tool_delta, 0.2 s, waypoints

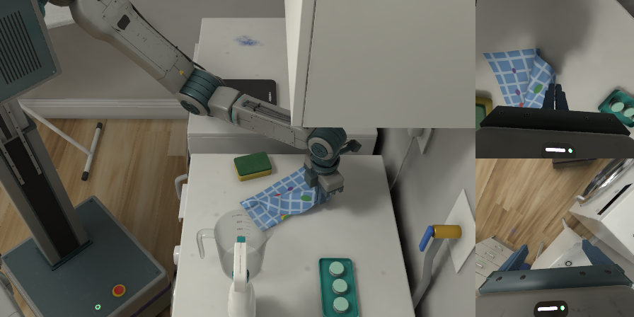R -307 923 239, 0 100 0, 73 0 69, 110. L 189 1054 764, 3 100 -4, 41 -5 -91, 2. Camera 1102, -2 76 65, 100 2 0

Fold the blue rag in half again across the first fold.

R501500500500500500500 L510470463489498514501
